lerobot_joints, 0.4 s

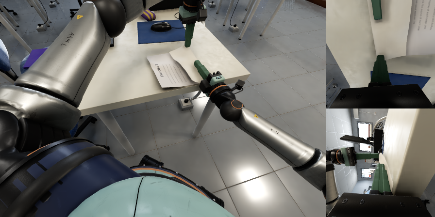R joints 59 19 -81 95 -28 -26 -1, 544 130 755, 67 74 1, 0 1 -100, 0. L joints 102 19 -93 45 -88 92 -108, 622 208 778, 13 2 -99, -72 69 -8, 0. Torso joints 76. Camera 101 35 1084, 49 27 -83, 49 -87 0
{"right_j1.pos": 59.2, "right_j2.pos": 18.9, "right_j3.pos": -81.1, "right_j4.pos": 95.5, "right_j5.pos": -27.9, "right_j6.pos": -26.2, "right_j7.pos": -1.0, "right_grip.pos": 0, "left_j1.pos": 101.6, "left_j2.pos": 18.9, "left_j3.pos": -92.7, "left_j4.pos": 44.6, "left_j5.pos": -87.6, "left_j6.pos": 92.2, "left_j7.pos": -107.8, "left_grip.pos": 0, "t1.pos": 75.9}

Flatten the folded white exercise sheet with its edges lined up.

{"right_j1.pos": 58.6, "right_j2.pos": 18.8, "right_j3.pos": -80.7, "right_j4.pos": 95.2, "right_j5.pos": -28.7, "right_j6.pos": -25.9, "right_j7.pos": -0.8, "right_grip.pos": 0, "left_j1.pos": 99.3, "left_j2.pos": 18.3, "left_j3.pos": -93.2, "left_j4.pos": 43.6, "left_j5.pos": -87.6, "left_j6.pos": 91.5, "left_j7.pos": -108.2, "left_grip.pos": 0, "t1.pos": 75.7}
